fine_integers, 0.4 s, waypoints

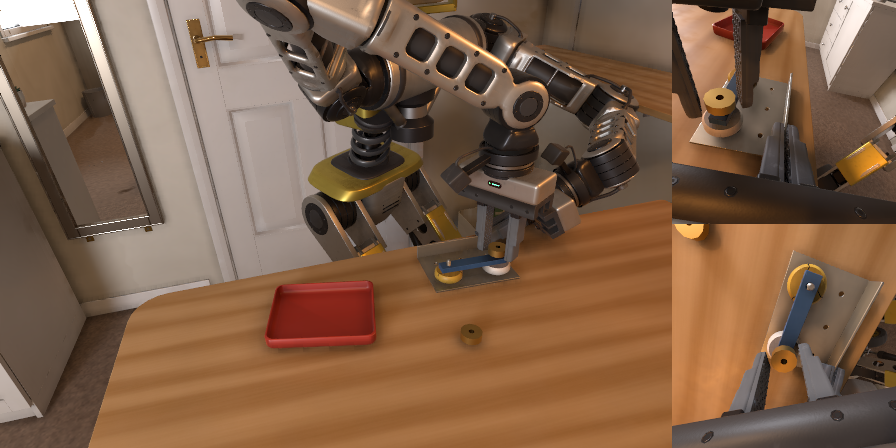R 361 -212 826, 0 1 -100, -100 3 0, 32. L 316 -165 802, -50 -74 -45, -83 56 0, 3. Base. Camera 612 -709 1189, -67 55 -51, 67 73 -9
36127,-21165,82634,-21836,22459,182,3200,31618,-16455,80210,9859,-18472,6099,258,0,0,0

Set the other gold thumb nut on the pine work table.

36135,-21167,82673,-21894,22401,182,2112,31645,-16457,80248,9988,-18499,6039,48,0,0,3
